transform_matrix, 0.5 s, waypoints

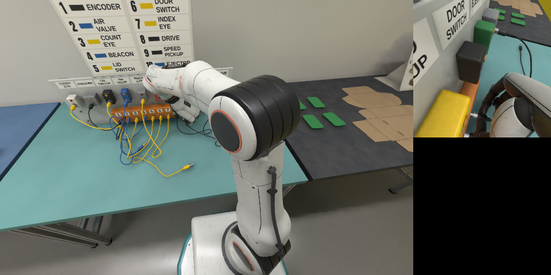R 629 179 886, 37 26 -89, -8 -95 -31, 0, tips 25 51 154, 28 79 156, 9 64 89, -14 61 79, -31 60 72. Base. Head -8 49. Camera 19 147 1410, 65 -9 -75, -14 -99 0
matrix: 0.927 -0.081 0.365 0.629 -0.184 -0.949 0.257 0.179 0.326 -0.305 -0.895 0.886; gripper: 0.000; thumb: 0.025 0.051 0.154; index: 0.028 0.079 0.156; middle: 0.009 0.064 0.089; ring: -0.014 0.061 0.079; little: -0.031 0.060 0.072
base: 0.000 0.000 0.000
head: -0.135 0.849

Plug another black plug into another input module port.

matrix: 0.928 -0.080 0.365 0.632 -0.183 -0.949 0.257 0.179 0.326 -0.305 -0.895 0.885; thumb: 0.027 0.064 0.148; index: 0.029 0.066 0.150
head: -0.133 0.849
